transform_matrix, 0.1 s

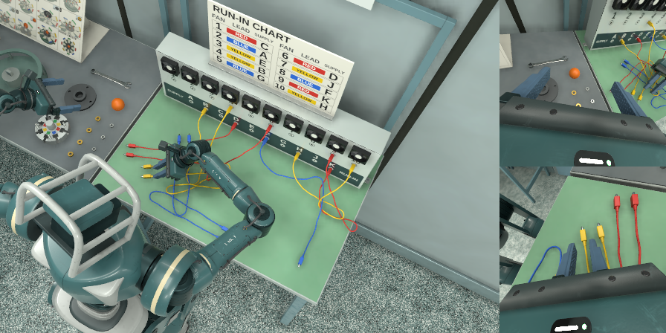R 376 73 45, -38 60 -71, 84 54 0, 24. L 415 413 210, 75 -39 -53, -46 -89 0, 110. Base. Camera -130 -476 1593, 39 16 -90, 47 -88 4
right matrix: -0.380 0.844 -0.378 0.376 0.594 0.536 0.600 0.073 0.709 0.004 -0.705 0.045; gripper: 0.024
left matrix: 0.475 -0.457 0.752 0.415 -0.241 -0.890 -0.388 0.413 0.846 0.002 -0.532 0.210; gripper: 0.110
base: 0.000 0.000 0.000

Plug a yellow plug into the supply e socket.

right matrix: -0.375 0.849 -0.373 0.365 0.597 0.529 0.603 0.092 0.709 0.004 -0.705 0.027
left matrix: 0.474 -0.457 0.753 0.416 -0.242 -0.890 -0.388 0.413 0.847 0.002 -0.532 0.210
